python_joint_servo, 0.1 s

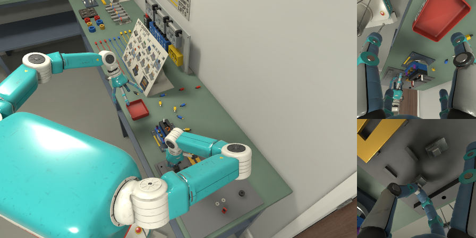R joints 63 49 -92 107 67 -65 -68, 376 -205 32, 0 0 -100, -82 57 0, 1, tips 0 -6 122, 90 0 114, 0 8 122, -88 0 116. L joints 80 37 -87 57 -58 65 60, 567 137 168, -8 -44 -90, 81 49 -32, 126, tips 0 73 123, 73 0 123, 0 -73 123, -73 0 123. Torso joints 586. Base. Camera -145 -409 1057, 59 22 -77, 39 -92 3
right.servo_j([1.106, 0.847, -1.604, 1.866, 1.167, -1.136, -1.191])
right.gripper.move(0.001)
right.move_thumb(0.000, -0.006, 0.122)
right.move_index(0.090, 0.000, 0.114)
right.move_middle(0.000, 0.008, 0.122)
right.move_ring(-0.088, 0.000, 0.116)
left.servo_j([1.391, 0.638, -1.514, 0.994, -1.006, 1.138, 1.051])
left.gripper.move(0.126)
left.move_thumb(0.000, 0.073, 0.123)
left.move_index(0.073, 0.000, 0.123)
left.move_middle(0.000, -0.073, 0.123)
left.move_ring(-0.073, 0.000, 0.123)
torso.move(0.586)
base.move(0.000, 0.000, 0.000)

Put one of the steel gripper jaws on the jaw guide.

right.servo_j([1.119, 0.859, -1.596, 1.883, 1.181, -1.147, -1.190])
right.gripper.move(0.000)
right.move_thumb(0.000, 0.017, 0.103)
right.move_index(0.084, 0.000, 0.118)
right.move_middle(0.000, -0.024, 0.093)
right.move_ring(-0.083, 0.000, 0.119)
